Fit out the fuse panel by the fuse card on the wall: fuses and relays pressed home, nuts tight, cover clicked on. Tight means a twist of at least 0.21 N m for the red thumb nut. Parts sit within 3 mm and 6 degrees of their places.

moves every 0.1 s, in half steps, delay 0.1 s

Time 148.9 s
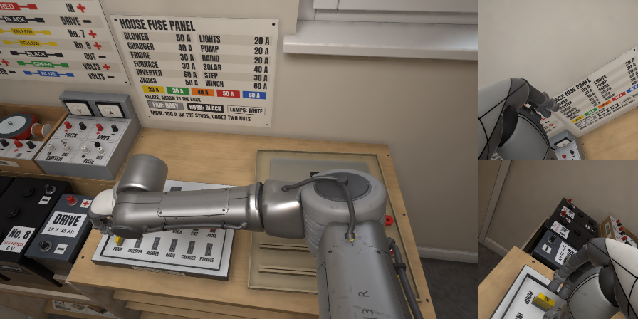C549 R426654327499600501402499520025t515530634i526571635m507571636r489544571e533585293 L439524359500600500497500400104t509510633i525388635m507387635r489387631e369520300

R577498485500530498500
R580498484500530498500i500501500
R584500483500530498500
R587500484500530500500e571512455
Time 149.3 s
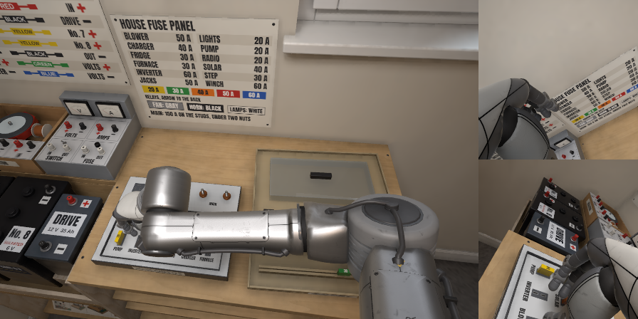C549 R441653324501600501409500542027t515529634i526572635m507572636r489544571e548590285 L439524359500600500497500400104t509510633i525388635m507387635r489387631e369520300

R593500485500530500500
R599500485500530498500
R601500483500530498500
R602500480500530498500
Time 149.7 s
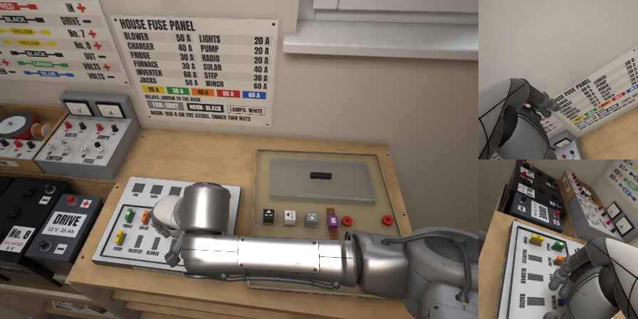C549 R461653321501600501421500561027t515529634i526573635m507572636r489544571e564593274 L439524359500600500497500400104t509510633i525388635m507387635r489387631e369520300

R606502479500530498500
R608500479500530500500
R609498481500528500500
R609498481500528498500e561470433
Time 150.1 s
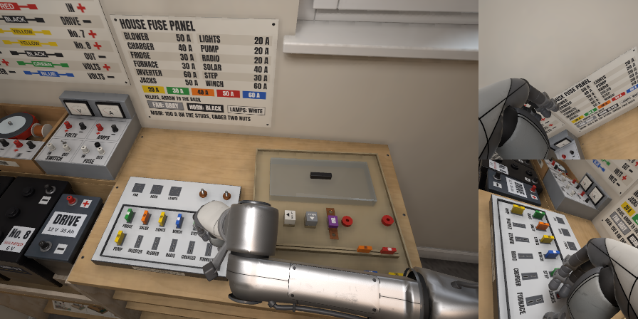C549 R484653318501600501437500577027t515529634i526573635m507572636r489544571e579593258 L439524359500600500497500400104t509510633i525388635m507387635r489387631e369520300

R609500483500528498500
R607502483500528498500
R605502482500528498500
R603500482500526500500
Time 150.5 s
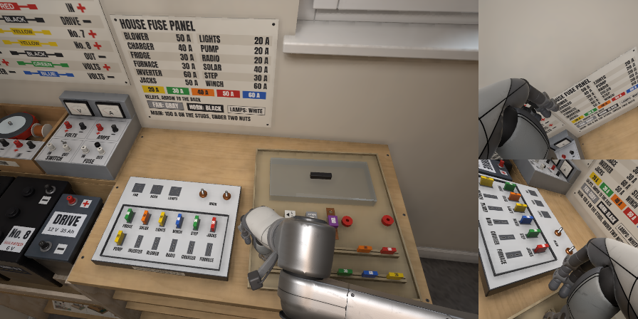C549 R507653314501600500454500589027t515529634i526573635m507572636r489544571e592586243 L440524359500600500497500400104t509510633i525388635m507387635r489387631e369520300

R601502483500526500500
R600502481500526498500
R596502482500524498500e527458450
R591502483500522500500
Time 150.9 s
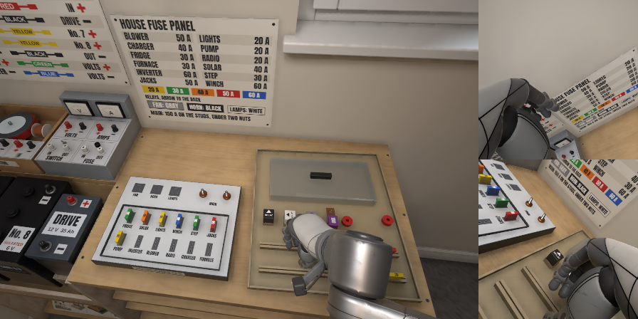C549 R529654311501600500472501596027t515529634i526573635m507572636r489544571e600579228 L440524359500600500497500400104t509510633i525388635m507387635r489387631e369520300

R583502485500522500500
R579502486500522498500
R573500488501520498500
R569500489502518500500
